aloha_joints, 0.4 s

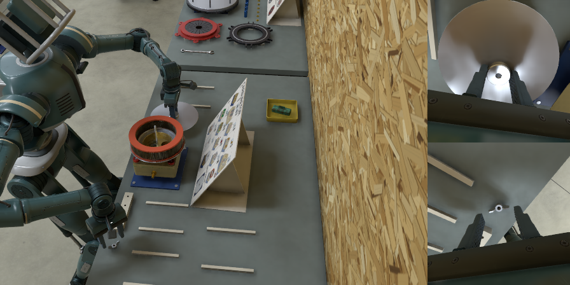R joints 76 85 -94 120 -100 75 -100, 340 -383 867, 0 0 -100, -71 -71 0, 52. L joints 63 51 -70 111 74 -95 57, 423 219 889, 0 0 -100, 2 -100 0, 38. Torso joints 391. Base. Camera 769 -1126 2019, -10 72 -68, 99 12 -1
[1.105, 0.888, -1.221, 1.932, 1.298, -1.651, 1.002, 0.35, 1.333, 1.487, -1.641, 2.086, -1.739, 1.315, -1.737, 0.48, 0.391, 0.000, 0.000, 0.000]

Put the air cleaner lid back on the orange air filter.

[1.211, 0.880, -1.147, 1.961, 1.416, -1.785, 1.037, 0.00, 1.333, 1.487, -1.641, 2.087, -1.739, 1.315, -1.738, 0.48, 0.391, 0.000, 0.000, 0.000]
